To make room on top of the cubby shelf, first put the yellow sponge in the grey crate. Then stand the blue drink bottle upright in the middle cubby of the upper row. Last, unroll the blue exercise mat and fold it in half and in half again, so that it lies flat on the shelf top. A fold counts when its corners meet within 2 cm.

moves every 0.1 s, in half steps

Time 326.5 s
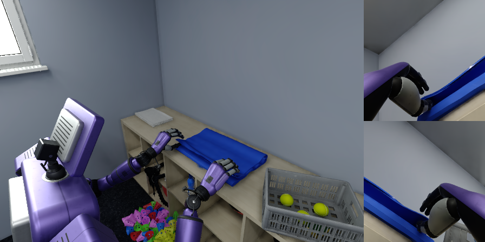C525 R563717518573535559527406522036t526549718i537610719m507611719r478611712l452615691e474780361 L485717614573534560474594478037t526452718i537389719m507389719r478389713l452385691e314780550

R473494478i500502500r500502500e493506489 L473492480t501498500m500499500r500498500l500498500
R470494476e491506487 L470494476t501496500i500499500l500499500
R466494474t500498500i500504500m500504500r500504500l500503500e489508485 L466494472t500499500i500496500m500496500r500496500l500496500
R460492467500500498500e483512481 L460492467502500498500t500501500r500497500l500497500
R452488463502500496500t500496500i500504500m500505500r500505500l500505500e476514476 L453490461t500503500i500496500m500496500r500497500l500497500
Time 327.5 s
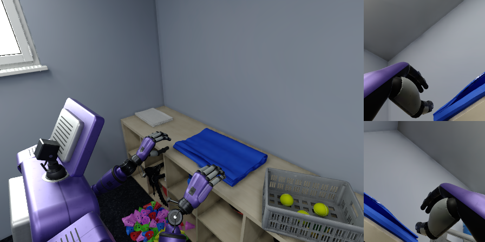C525 R537712496575524562518403515052t526543718i537621719m507621719r478622712l452626691e455790342 L458711592576522562483598486051t526456718i537379719m507379719r478379713l452375691e292790532

R443484454507500492500e449516477 L447486454505498492500r500495500
R460490467504502494500e463510485 L460490467504498496500l500496500
R473494478502502496500t500499500 L471494478502500496500
R487496491 L487496489
L496500496500500500500
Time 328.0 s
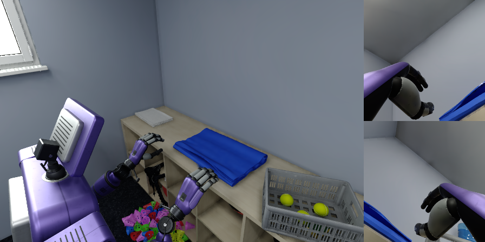C525 R527709488576518562514402512060t526539718i537625719m507626719r478626712l452629691e445792335 L449708584576517562487599489060t526461718i537375720m507375719r478374713l452371691e284793521

hold
R498498498
hold
hold
R508494505498500504500t500508500i500493500m500493500r500492500l500491500
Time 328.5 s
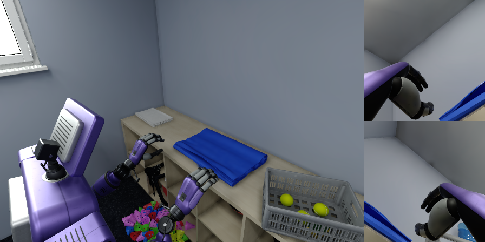C525 R527709488576518562514402512061t526539718i537625719m507626719r478626712l452629691e445792335 L449708584576517562487599489060t526461718i537375720m507375719r478374713l452371691e284793521

R517488511493500510500t500512500i500490500m500489500r500489500l500488500
R529480520487500517500t500511500i500490500m500489500r500489500l500488500
R534476526482500523500t500510500i500490500m500489500r500489500l500488500e604462555
R542472531478500527500t500510500i500490500m500489500r500489500l500489500e591464582
R546470533476498526500t500510500i500489500m500490500r500490500l501495500e569468609
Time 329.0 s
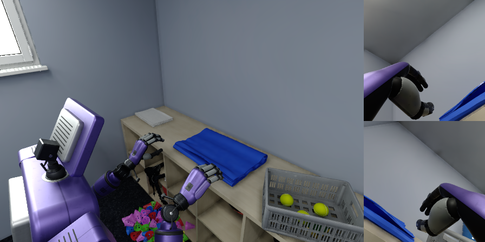C525 R536707494572539557531408524028t527555718i537610719m507608719r478609713l451610691e465786348 L449708584576517563487599489060t526461718i537375720m507375719r478374713l452371691e284793521

R544466533478498527500t500503499i500499500m500499500r500496500l501499500e558464620
R542468533480500527500t500499500i500499500m500499500r500499500l500499500e565452613
R544472533480500525500t500502499i500499500m500499500r500499500e571438599
R548482535478500527500t501513497i500492498m500495499l500498500e572430591
R550494535478500527500t502523493i499488496m500494498
